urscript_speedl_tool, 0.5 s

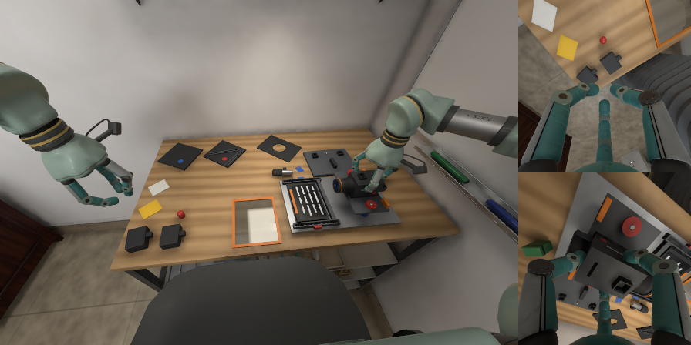R 349 449 402, 0 100 0, -99 0 -10, 61, tips 0 -38 146, 34 19 146, -34 19 146. L -320 342 266, 17 98 2, 98 -18 10, 20, tips 0 18 147, 16 -9 147, -15 -9 147. Base. Head -6 46. Camera 1340, 0 72 69, 100 0 0

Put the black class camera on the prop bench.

speedl(in_tool([0.000, -0.001, -0.021, 0.00, 0.00, 0.00]), a=5) # right
rq_move(172) # right
set_thumb([0.000, 0.000, 0.000]) # right
set_index([0.000, 0.000, 0.000]) # right
set_middle([0.000, 0.000, 0.000]) # right
speedl(in_tool([0.000, 0.001, 0.000, 0.00, 0.00, 0.00]), a=5) # left
rq_move(220) # left
set_thumb([0.000, 0.000, 0.000]) # left
set_index([0.000, 0.000, 0.000]) # left
set_middle([0.000, 0.000, 0.000]) # left
set_base([0.000, 0.000, 0.000])
set_head([0.00, 0.00])
